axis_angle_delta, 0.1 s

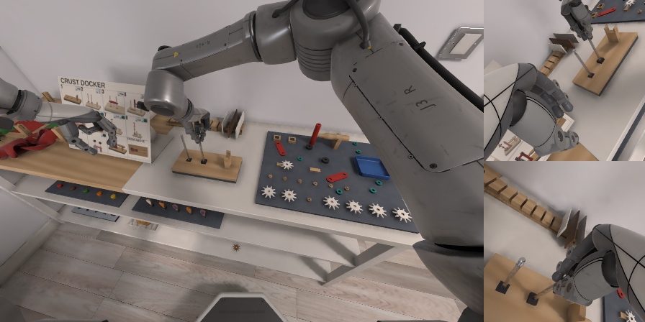R 615 156 151, 0 0 -100, 95 -32 0, 0, tips 17 43 134, 25 57 136, 7 56 135, -11 45 65. L 511 407 203, 0 0 -100, -78 62 0, 30, tips 15 -28 135, 26 -74 136, 7 -74 135, -11 -44 71. Base. Head 0 46. Camera 136 4 530, 70 0 -72, 0 -100 0

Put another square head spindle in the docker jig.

right position: 0.0 0.0 -0.2; thumb: 0.0 0.5 -0.2; index: 0.0 -0.2 0.0; middle: 0.0 -0.1 -0.1; ring: 0.0 0.0 0.0
left gripper: 3.0; thumb: 0.0 0.0 0.0; ring: 0.0 0.0 0.0
base: 0.0 0.0 0.0
head: 0.1 0.0
